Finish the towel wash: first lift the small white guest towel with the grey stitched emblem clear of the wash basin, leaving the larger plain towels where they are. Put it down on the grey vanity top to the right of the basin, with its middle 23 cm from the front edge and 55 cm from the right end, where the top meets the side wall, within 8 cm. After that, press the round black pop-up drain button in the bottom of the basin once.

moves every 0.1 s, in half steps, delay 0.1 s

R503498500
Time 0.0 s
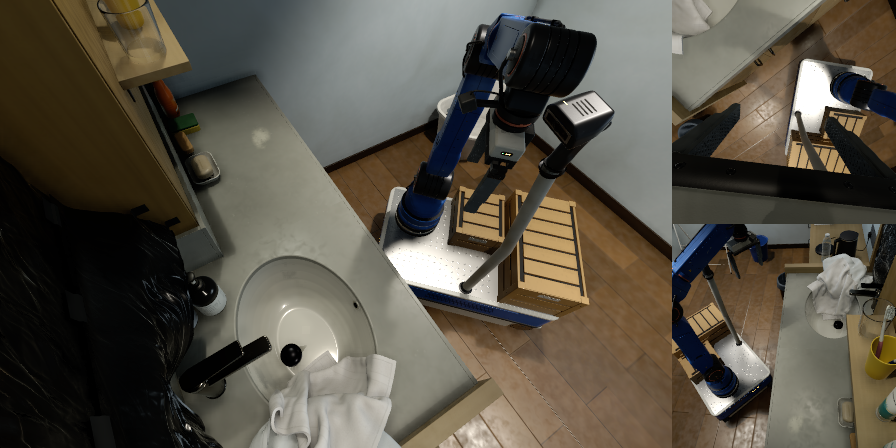C560 R576640359500600500525500597128

R488506490499492502500
R464518474497480503500
R443530459496472505500
R431536451495466506500
R427538450493462508500
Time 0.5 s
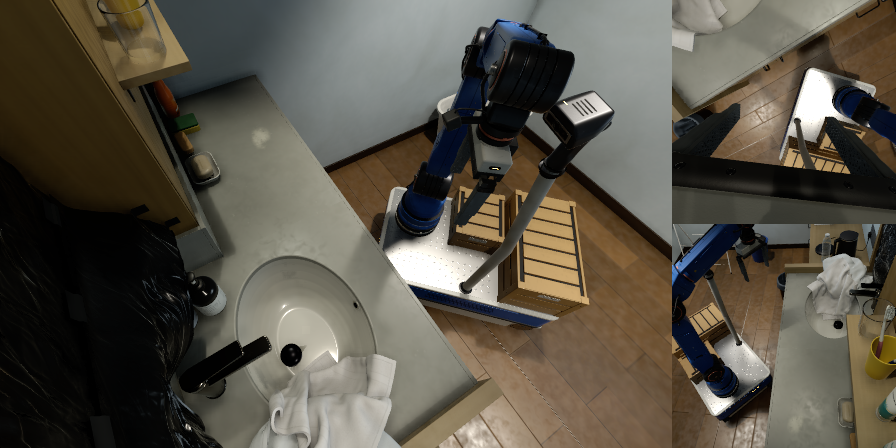C560 R565646351498600497506503600128

R425538449493462508500
R427536450493462508500
R427536450493462508500
R427536450493462508500
R425538449492462509484
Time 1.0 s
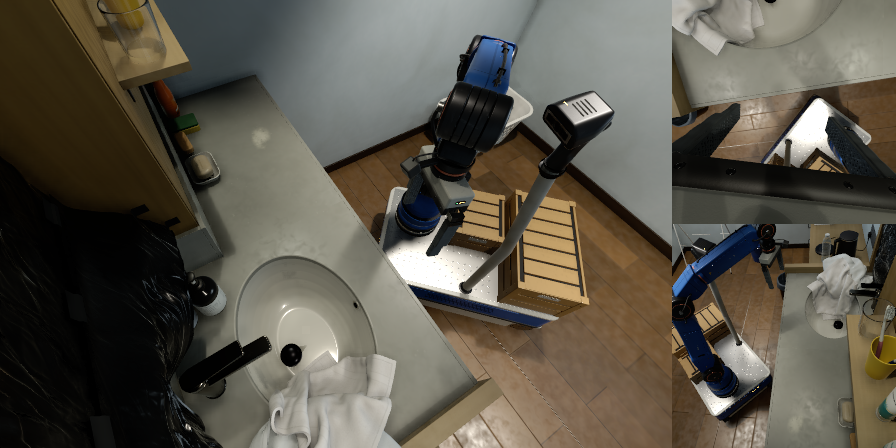C560 R545656337495599490471508595128

R427538450492462509500
R428536451493464508500
R427536450493464508500
R428536448492462506480
R430536453492462506500
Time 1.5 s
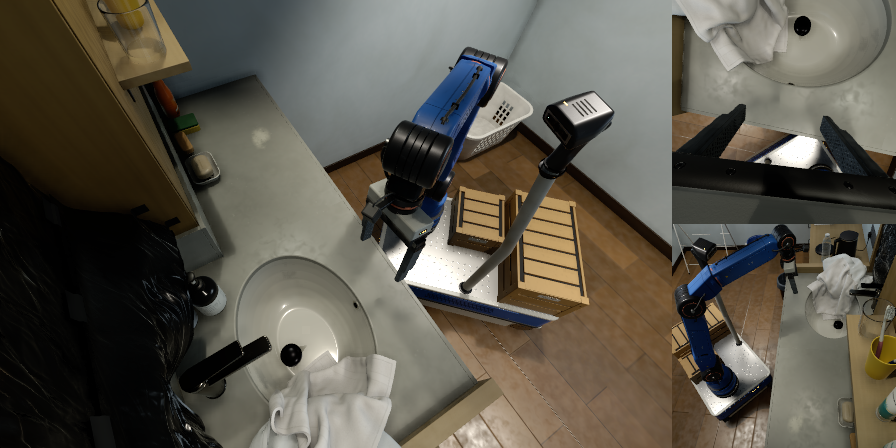C560 R526667324495598482439511579092

R430536453493462508500
R430536453493464508500
R428536451493464508480
R433538452492462509500
R441542452491462508492
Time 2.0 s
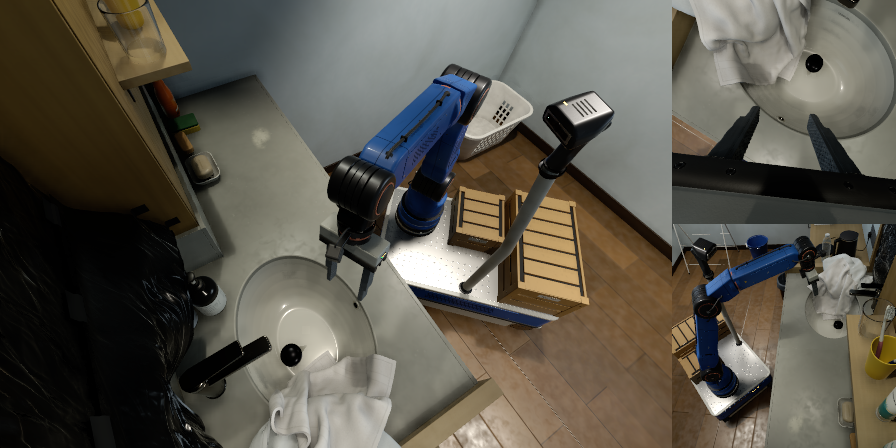C560 R509677312497597476418511555072

R450546454492464506500
R457550455493464508500
R469558457493462508500
R479564460493462508500
R490570462492462506500
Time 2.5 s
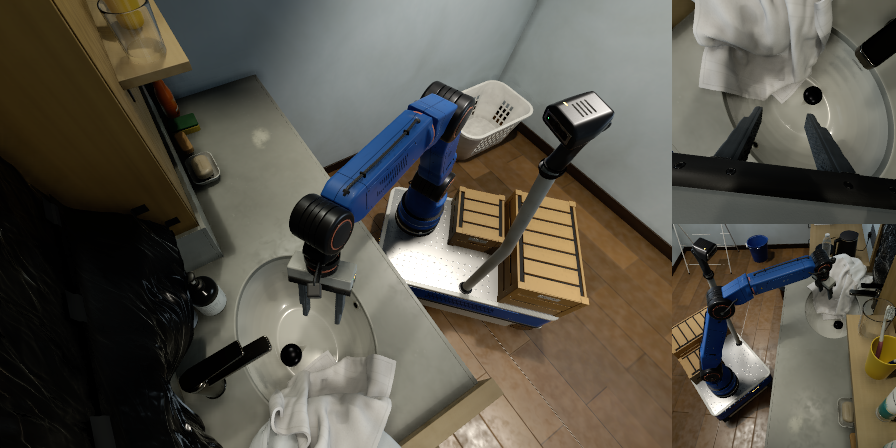C560 R496694298501595469402508519064

R499576462492464506500
R509582463492464506500
R513584464493462508500
R516586466495462506500
R516586466495464506500
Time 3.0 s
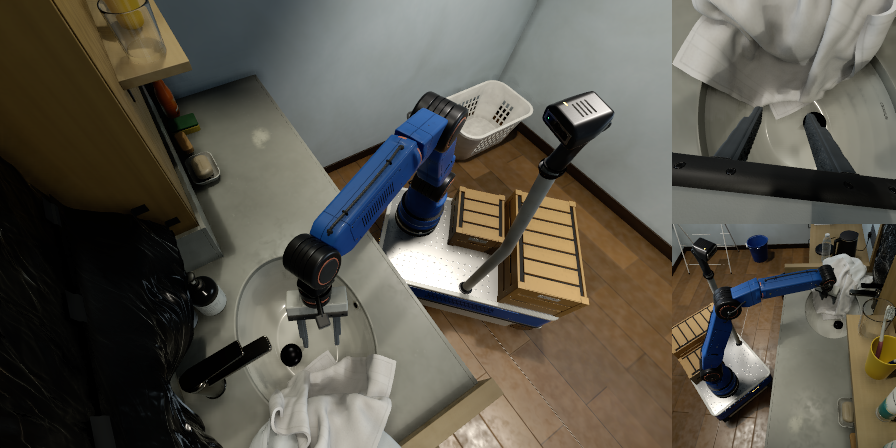C560 R498717288508593465401503484064

R514590465493474505500
R513594461496488502500
R513594461
R511594462
R511578469
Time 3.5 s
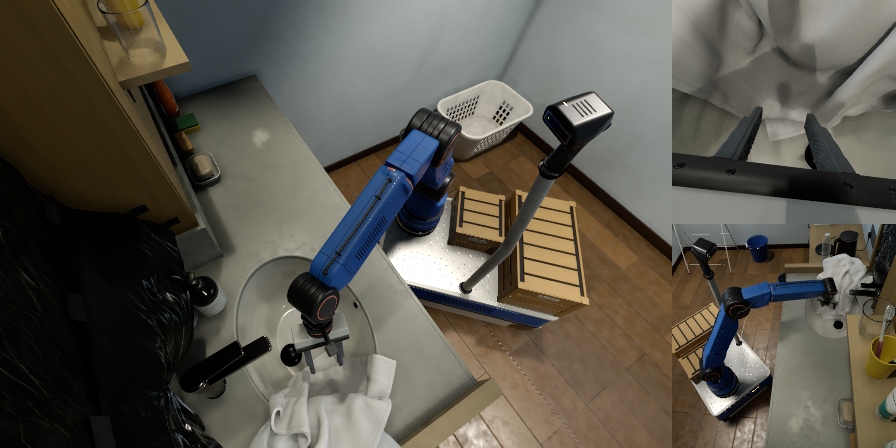C560 R501740279511593464404501473064

R508560478
R506534487
hold
R503498500
hold
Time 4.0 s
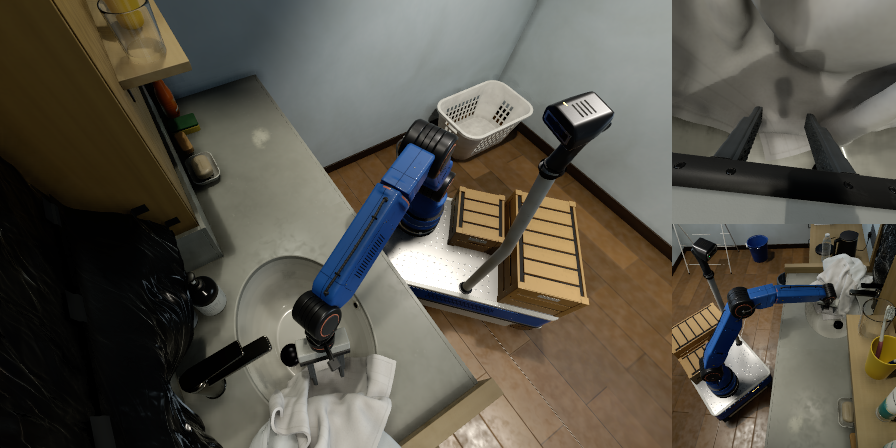C560 R502752275511593464404500473064

hold
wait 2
R502492501
R502490501
hold
hold
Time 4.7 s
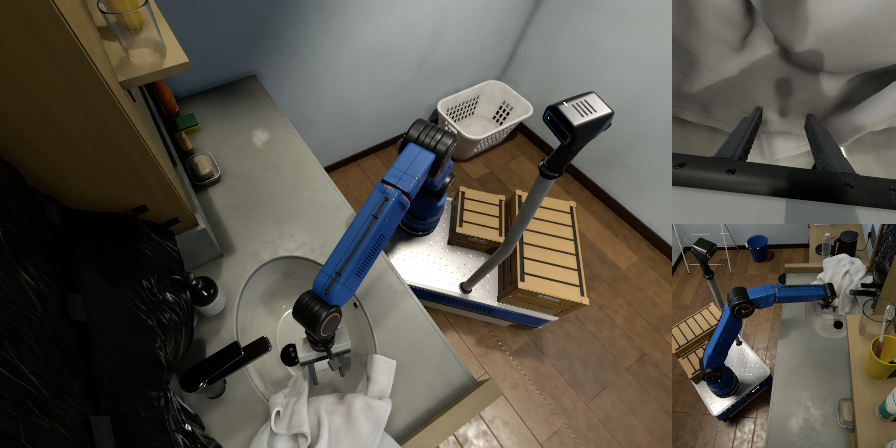C560 R502751275511593464404500473064

hold
R504498501
R504502501
R506506500
R504506498
R504506498
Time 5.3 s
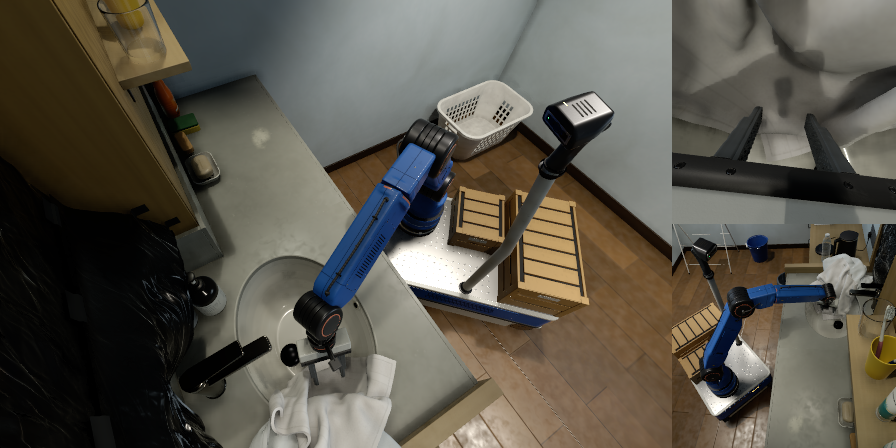C560 R502753275511593464404500473064

R503506500
R504508501
R504508501
R503508500
R502496501
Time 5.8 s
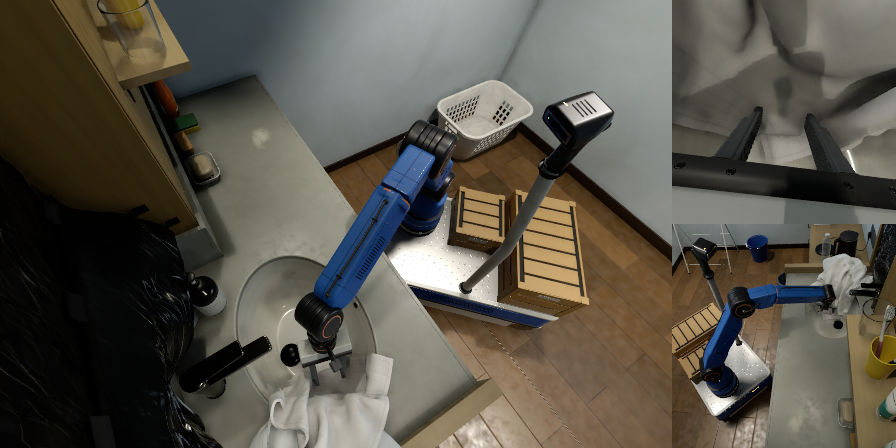C560 R503755274511593464404500473063

hold
hold
hold
hold
hold
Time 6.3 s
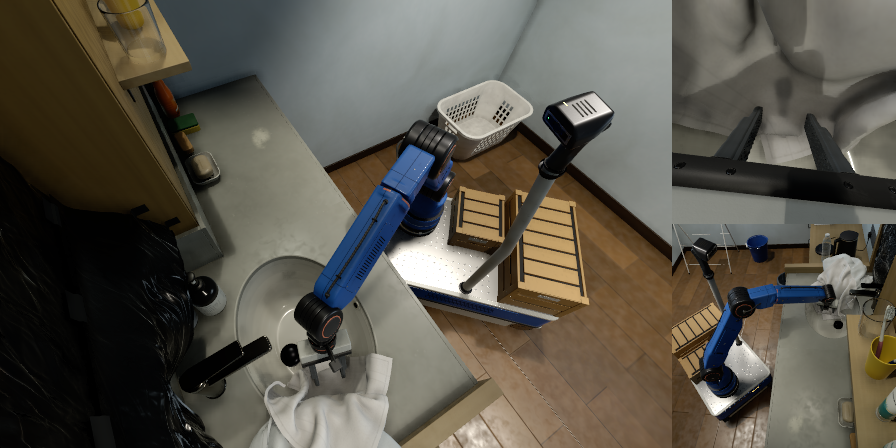C560 R503755274511593464404501473063

R503498500500500500490
R503500500500500500490
R502500501500500503490
R502500501500500503490
R503498500500500500490
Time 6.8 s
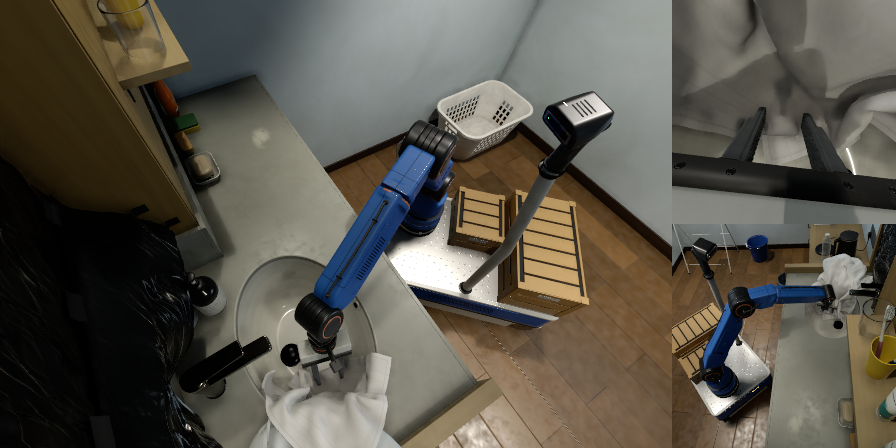C560 R503755274510593464404500473049

R503498500500500500490
R502496501500500500490
R503496503500500500490
R502498501500500500490
hold
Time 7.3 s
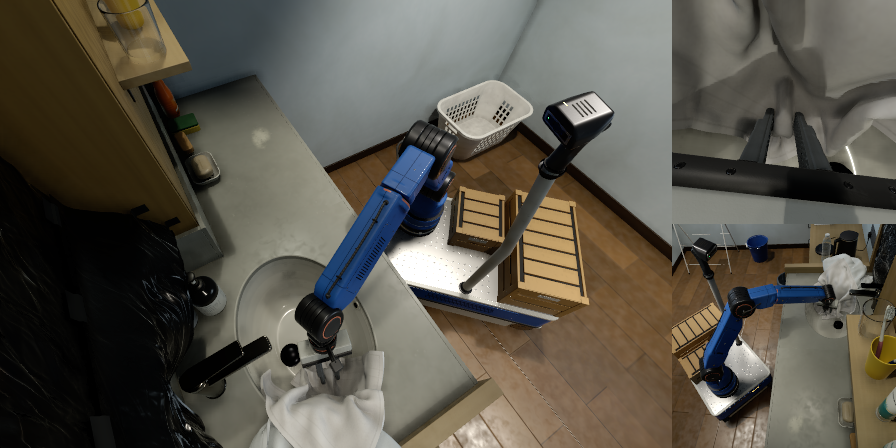C560 R503755274510593464404500473024

R502496501500500500497
hold
hold
R502496501500500500490
R502496501500500500490
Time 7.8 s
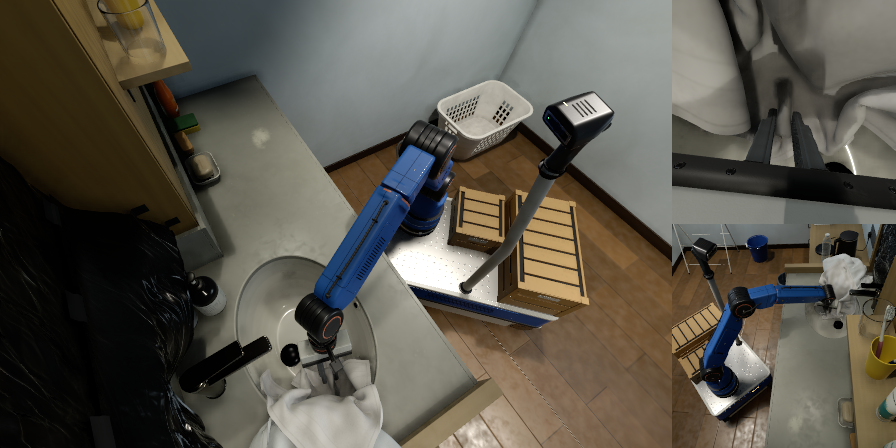C560 R503755274511593464404500473015

R502498501499500502492
R503498500499500502492
R503496500500500500492
hold
hold
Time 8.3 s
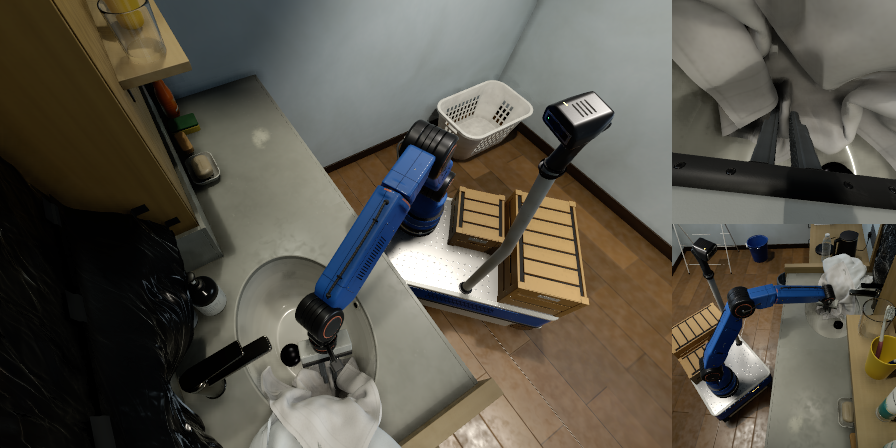C560 R503755274510593464404500473016

hold
hold
R502496501500500500494
R502492501500500500493
R499472507500498500493
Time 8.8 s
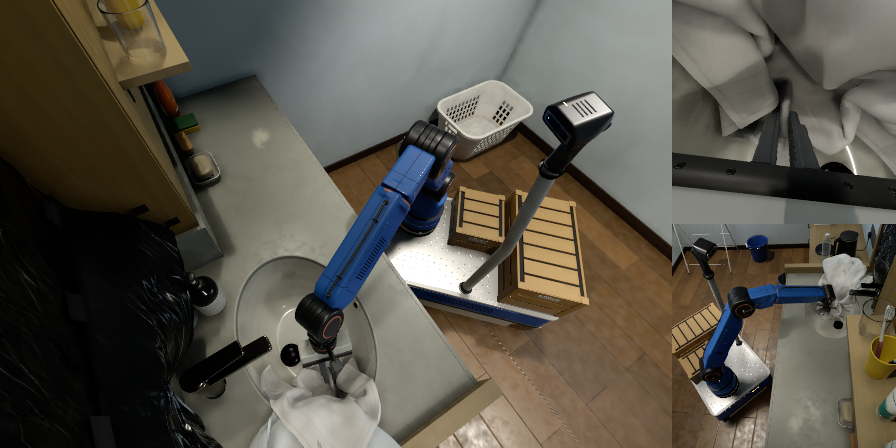C560 R503755274510593464404500473012

R498444514
R496416520
R496398523
R495388527500500500500
R494384529
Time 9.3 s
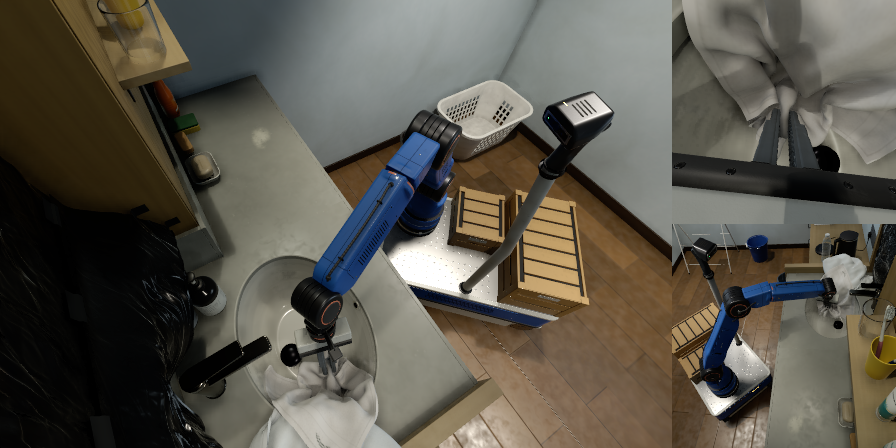C560 R502734279510593464404500472012

R495384527
R496384526
R495384524
R496392523
R498430514
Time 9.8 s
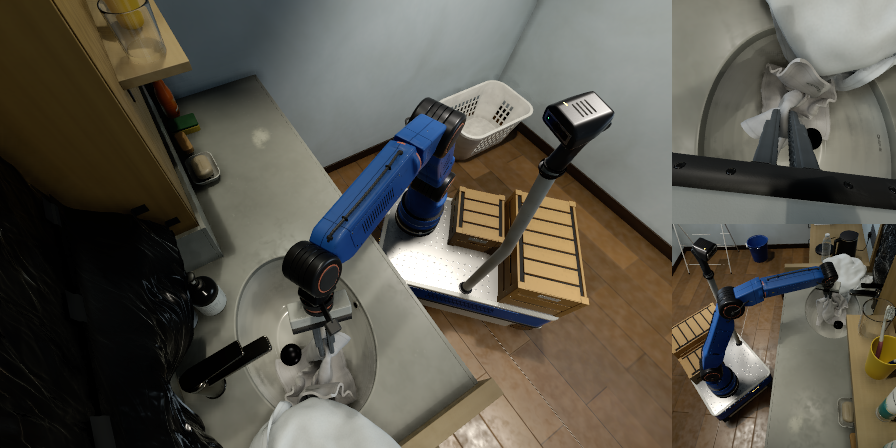C560 R500705286510593464404500473012

hold
R502496501
hold
hold
R502496501
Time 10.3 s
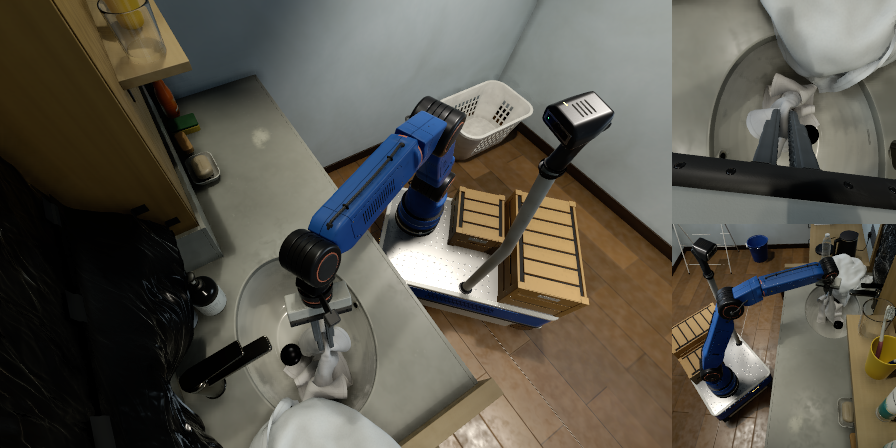C560 R499702287511593464404500473012

hold
hold
hold
hold
hold
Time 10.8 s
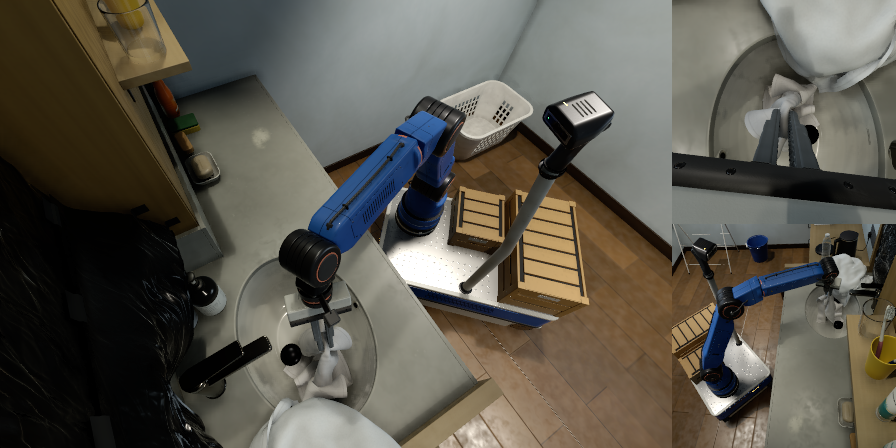C560 R499702287511593464404500472012

R503468515497506500500
R502438528496514502500
R502408541493522502500
R500400543493526502500
R499394547493528502500
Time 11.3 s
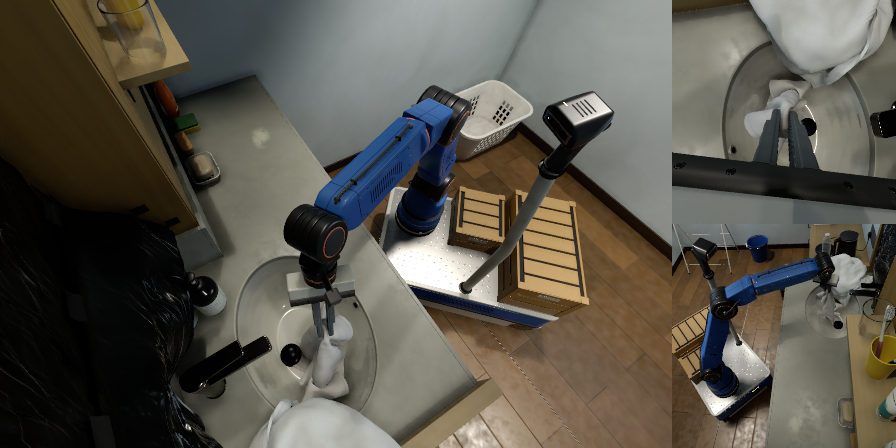C560 R499686294504591459401499486012

R501396548493528502500
R501394548493528502500
R501394548493528502500
R499396550493528502500
R499394550493526502500
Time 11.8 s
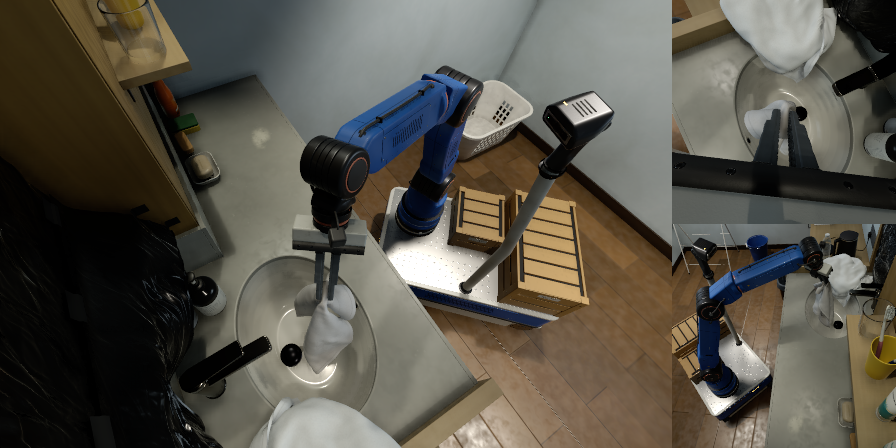C560 R498659307492588454401498511012

R501394548493526502500
R502396549493528502500
R502396552493528502500
R498396554493528502500
R493398560492530501500
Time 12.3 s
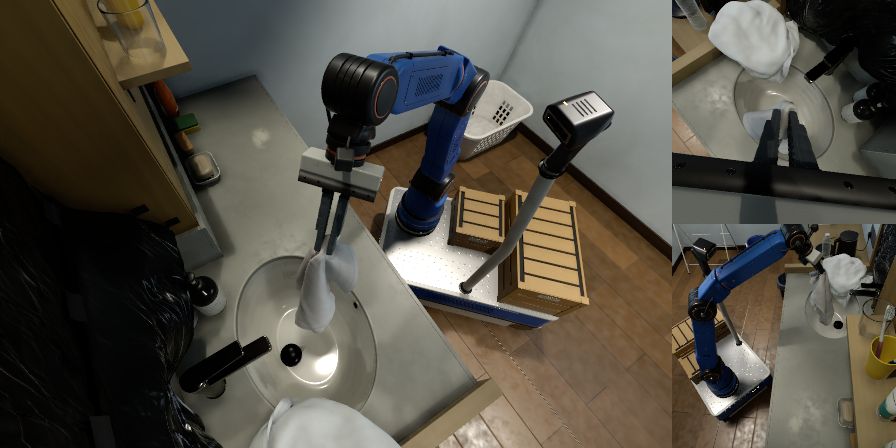C560 R498632320480585452406498535011

R488404566492532501500
R480414572493530502500
R470426580496528502500
R461440588501524498500
R456454594505520497500
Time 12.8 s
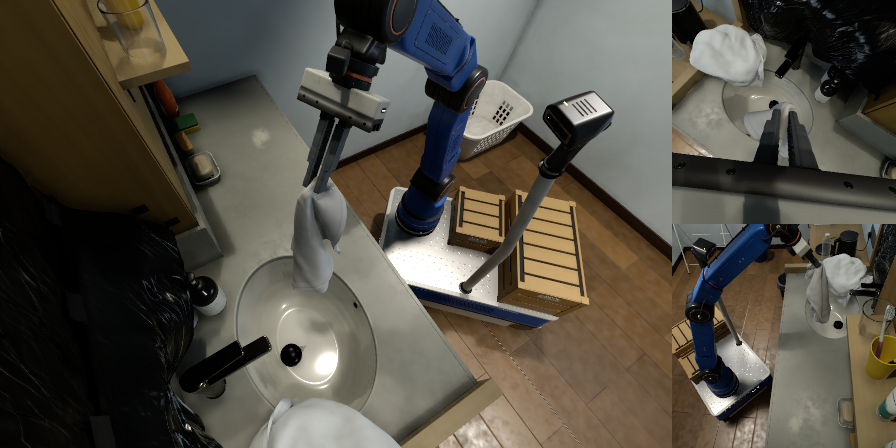C560 R492613337469583453417501556011

R447472595507516495500
R446482596507514495500
R440494596507514495500
R440500596507514495500
R439512595508514497500
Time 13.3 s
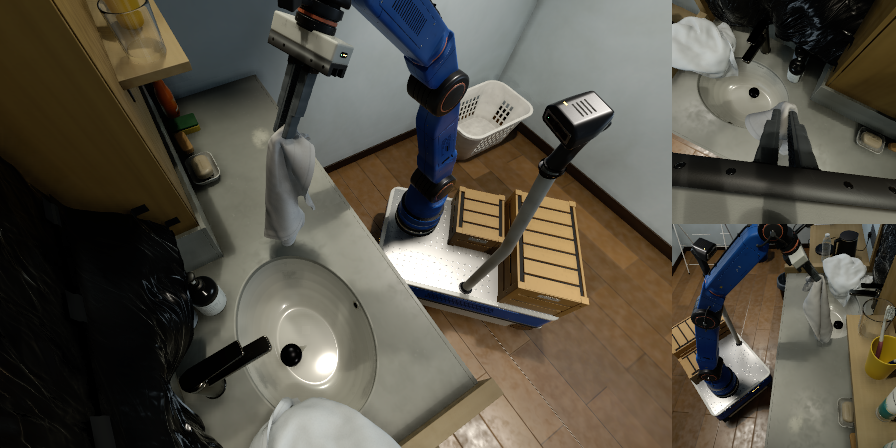C560 R475608365467587462426501567011

R439524592508514497500
R444538589507512495500
R446552583505508497500
R453566573505506497500
R461576564
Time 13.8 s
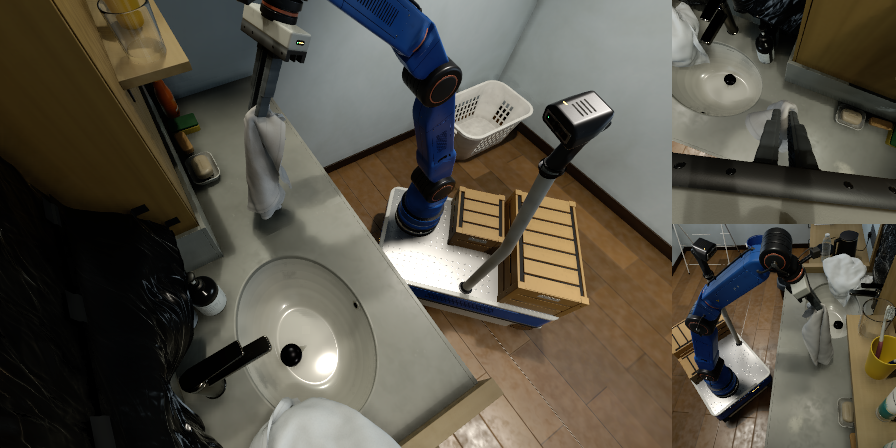C560 R460620387469590469432501573011

R467586556504502498500
R473592553504502498500
R474596549
R474592549503502500500
R472590547504502498500
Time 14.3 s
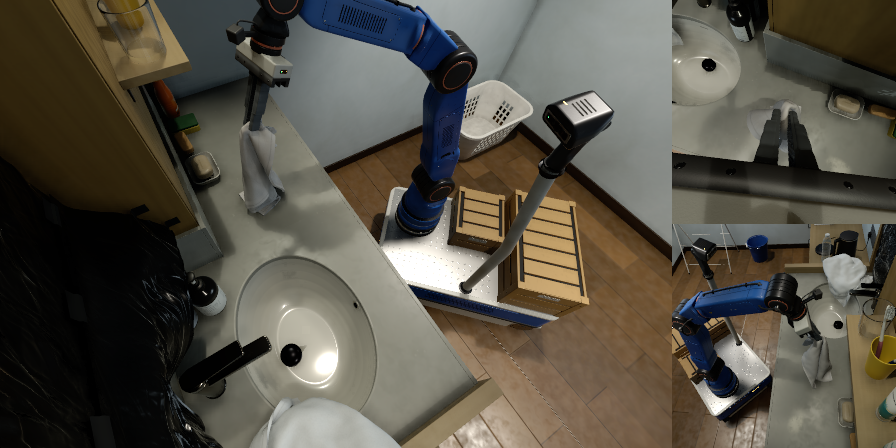C560 R451645401470591471432501573011

R472592547
R472594547504504498500
R474592549504504498500
R474592549504502498500
R474592549504502498500
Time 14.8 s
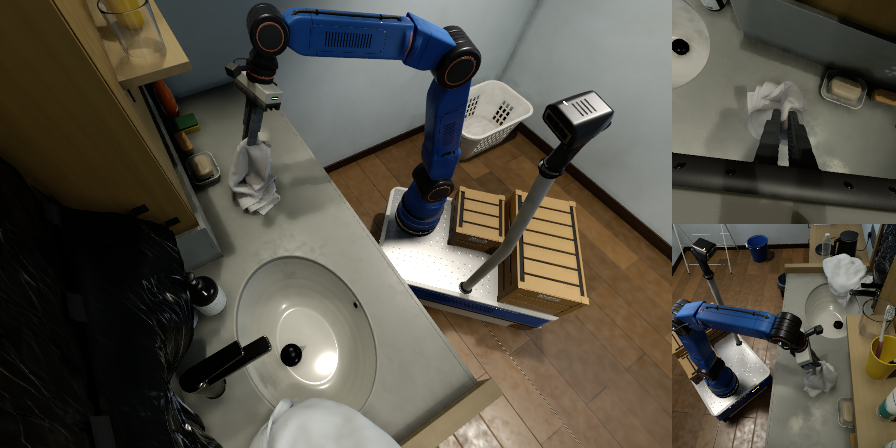C560 R443671414472592474433501574011

R472592547504502498500
R474592546503502497500
R476588546503502497500
R475582544504504498500
R479570537
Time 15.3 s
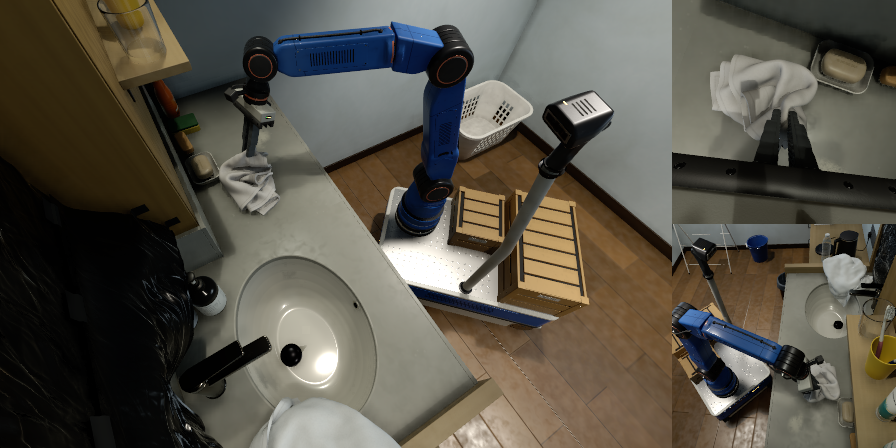C560 R436696426474594476434501575011

R484554528503502500540
R493526515
R499508504
hold
hold
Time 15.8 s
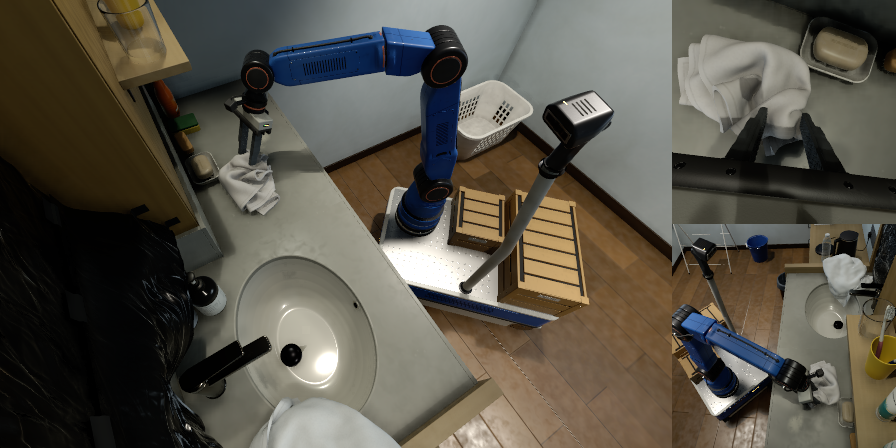C560 R433704430474594477434500575051

hold
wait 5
R500498497
hold
hold
R503496500
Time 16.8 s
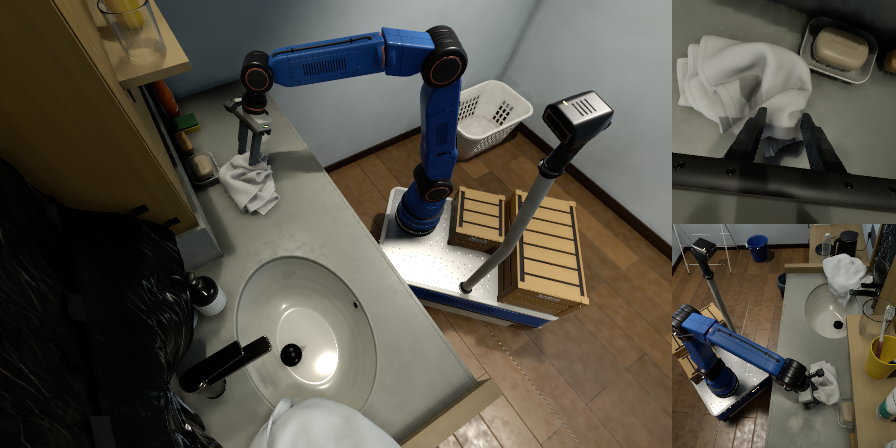C560 R433704429474594478434500576051

R504490498
R505464494
R506434490
R510410482
R516400472
R527416447500498500500
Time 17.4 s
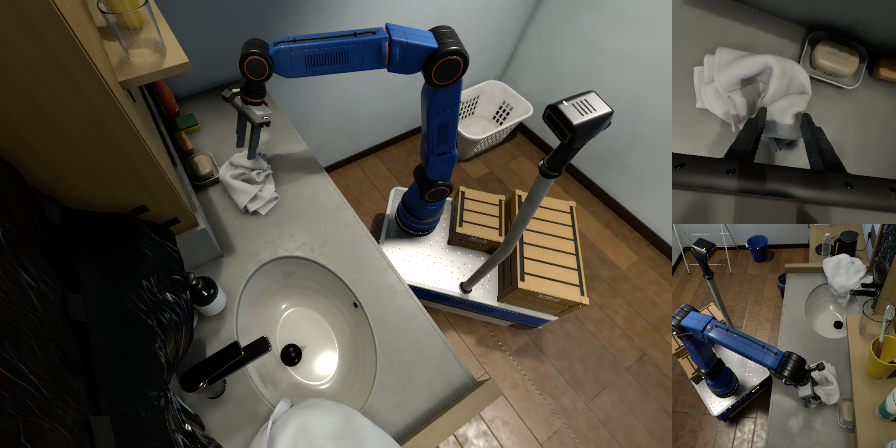C560 R435690427474594478434500576051

R541442422498496499500
R550472406497496500500
R552492400497496503500
R555506397497494503500
R556506395
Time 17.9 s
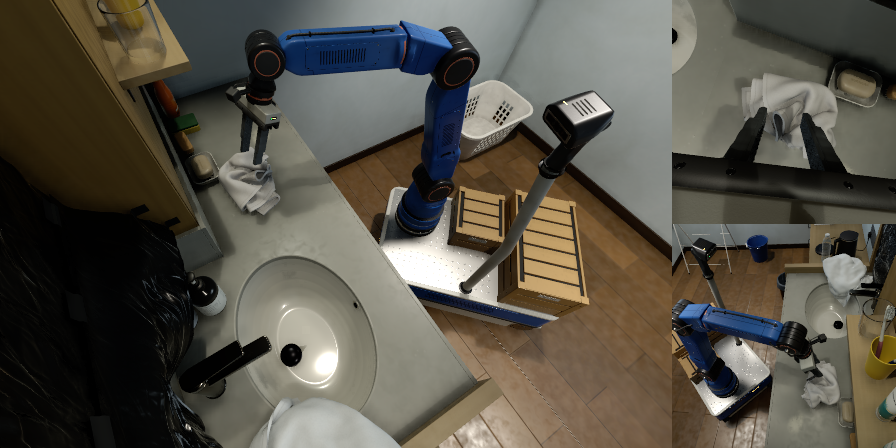C560 R446680405473593476432499574051

R556506395497494500500
R556508395497494500500
R556506398496494502500
R554504398
R554506398497496500500
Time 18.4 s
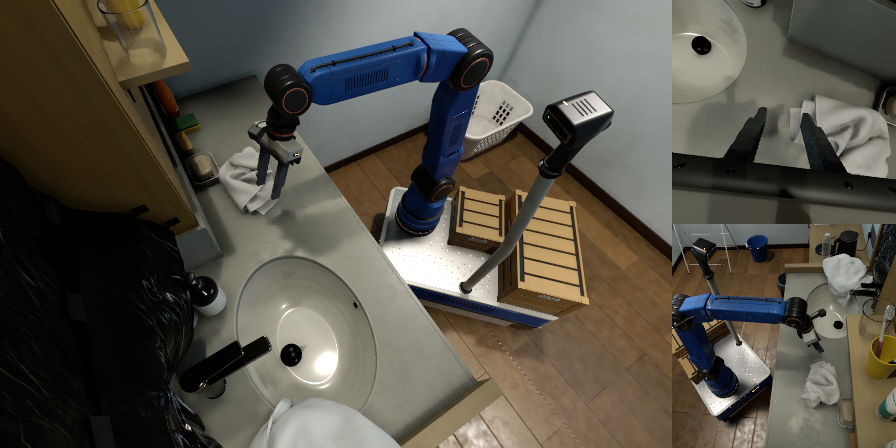C560 R461683378473593474429500570051

R552508397497494500482
R551508396496494502500
R549510394496494502500
R552510394496494502500
R552508394
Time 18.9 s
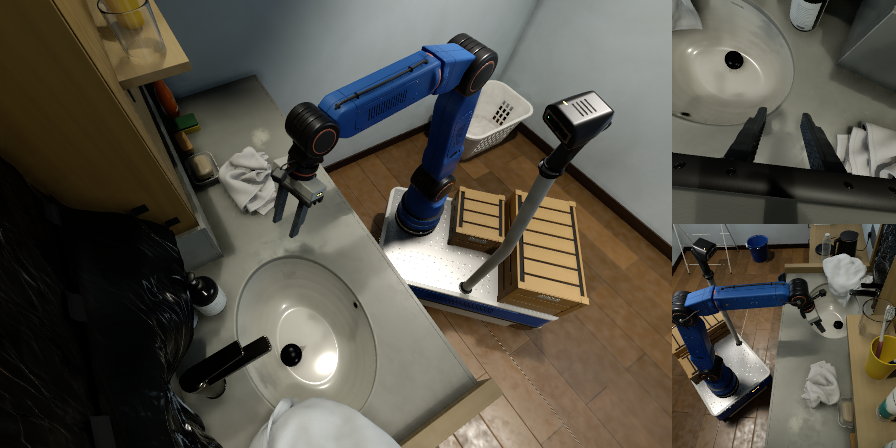C560 R474686350473592471426500567044

R549510394497496500481
R546514395497494500500
R541524398496494502500
R533538401496494502486
R522554408
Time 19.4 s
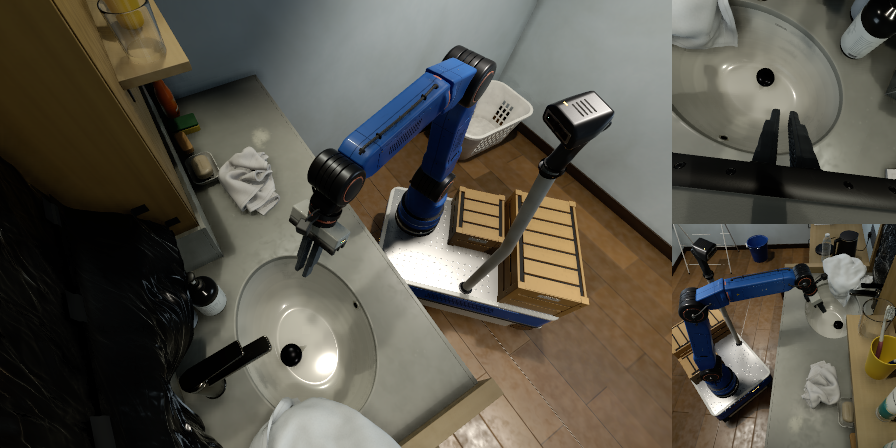C560 R486692322473591469424500564000

R508570417
R492584430499498502500
R480592443
R473598455
R470600461
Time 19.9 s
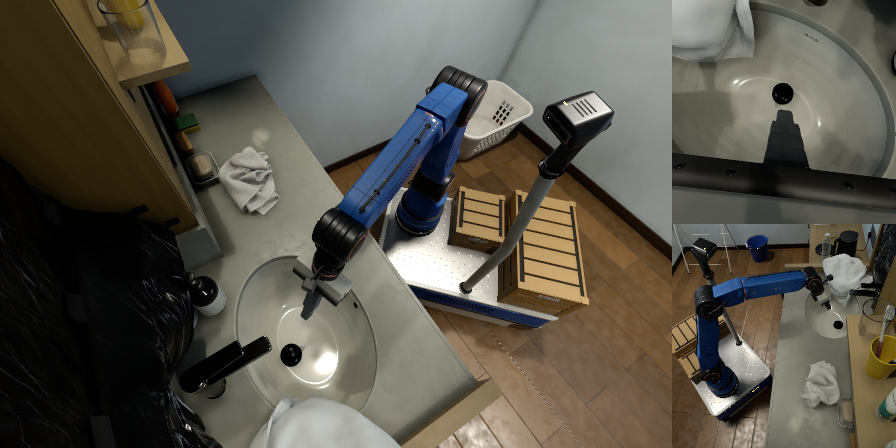C560 R485714303473591468422499563000

R469600463
R469598465
R472594471
R477586475
R483568480
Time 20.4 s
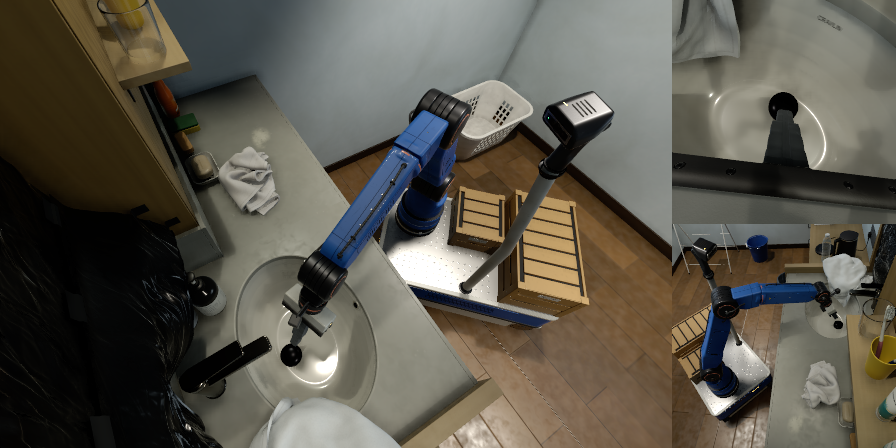C560 R477741293474591468422500563000

R491546487
R497522495
hold
hold
hold
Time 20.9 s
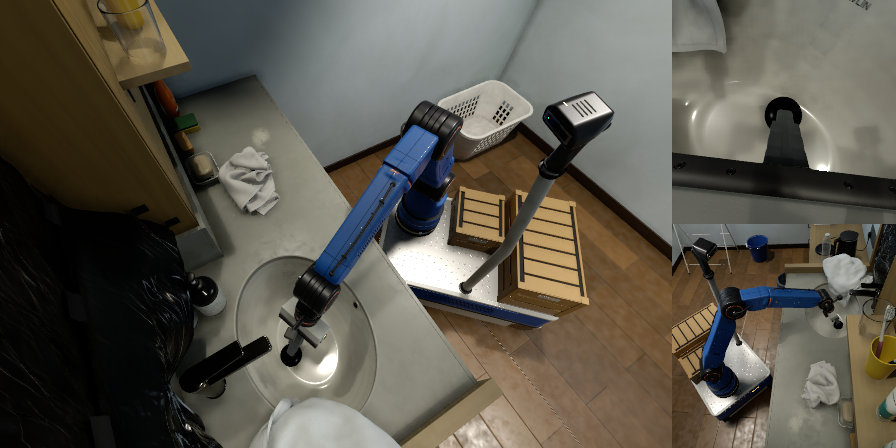C560 R475750291473591467422500563000

hold
hold
R502494501
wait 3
R502498501
R502502501
R503506500
R503506500
R503506500
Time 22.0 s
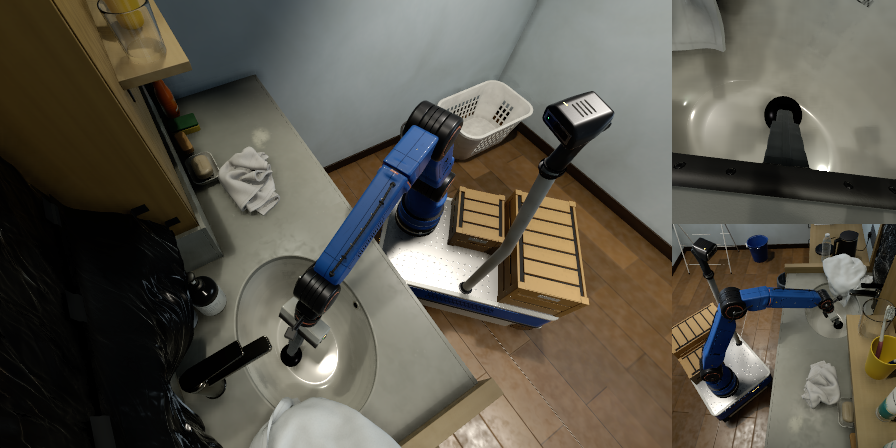C560 R475752291473591467422500563000

R502506501
R502508501
R502508501
R502508501
R502510501
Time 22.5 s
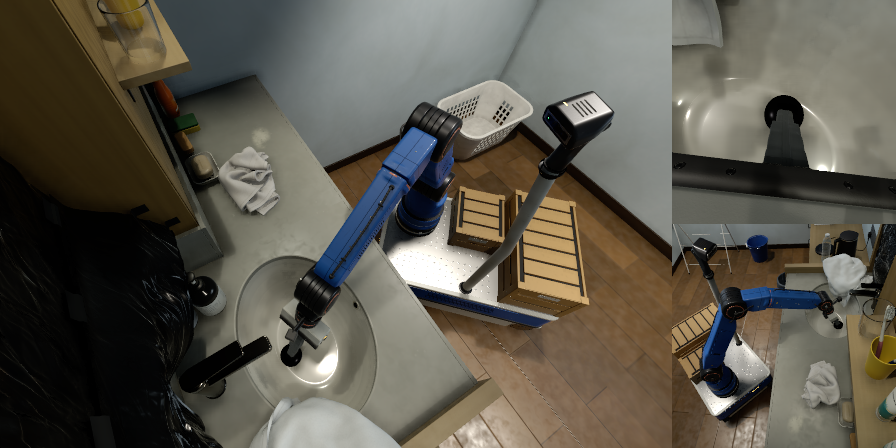C560 R475754291473591467422500563000

R502510501
R502510501
R502512501
R502514501
R502496501500500500500
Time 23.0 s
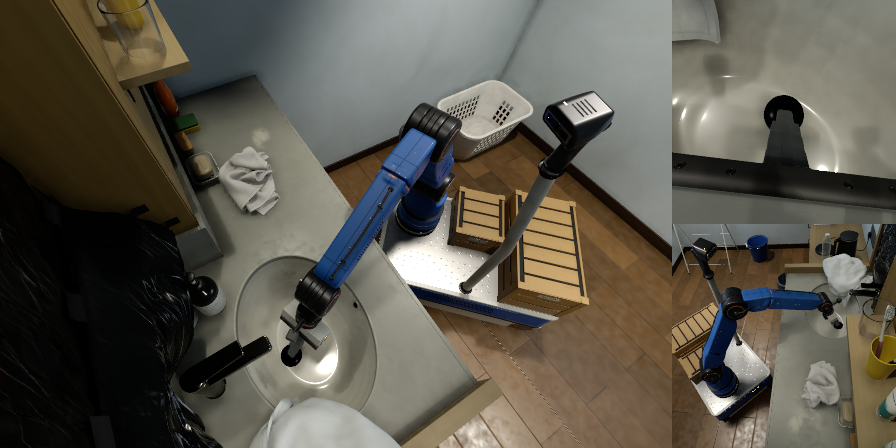C560 R475756291473590467422500563000

hold
hold
hold
hold
hold
